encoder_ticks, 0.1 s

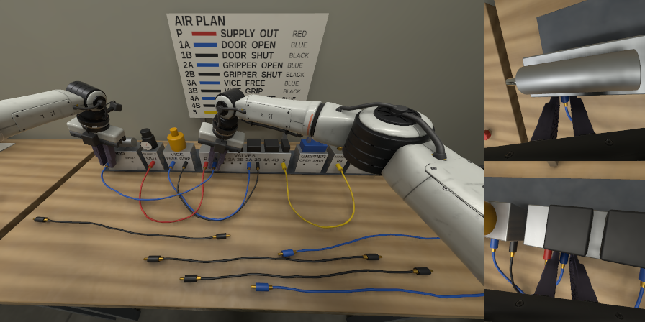R joints 94 -2 -97 54 -82 67 -122, 587 98 57, 17 28 -95, -2 -96 -29, 19. L joints 98 44 -107 56 -99 85 -169, 598 490 61, 6 34 -94, -3 -94 -34, 19. Torso joints 327. Base. Head 0 41. Camera 154 0 454, 75 0 -66, 0 -100 0
3114,2026,942,2668,1117,2811,663,19,3165,2544,836,2686,920,3017,121,19,327,0,0,2048,2046,2515

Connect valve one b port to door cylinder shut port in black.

3136,2045,949,2700,1122,2826,684,19,3187,2547,839,2705,921,3044,134,19,327,0,0,2048,2046,2515
